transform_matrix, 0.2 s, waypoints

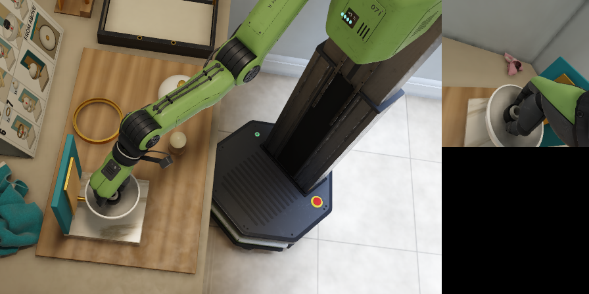R 663 -109 134, 0 0 -100, 99 11 0, 24, tips 14 19 125, 15 72 126, 6 45 69, -10 42 62. Base. Camera 864 253 1357, -37 -23 -90, -76 63 15
matrix: -0.114 0.993 0.001 0.663 0.993 0.114 -0.001 -0.109 -0.001 0.001 -1.000 0.134; gripper: 0.024; thumb: 0.014 0.019 0.125; index: 0.015 0.072 0.126; middle: 0.006 0.045 0.069; ring: -0.010 0.042 0.062
base: 0.000 0.000 0.000

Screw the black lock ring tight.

matrix: -0.107 0.994 0.000 0.663 0.994 0.107 0.001 -0.110 0.001 0.000 -1.000 0.135; gripper: 0.028; thumb: 0.008 0.017 0.125; index: 0.022 0.074 0.126
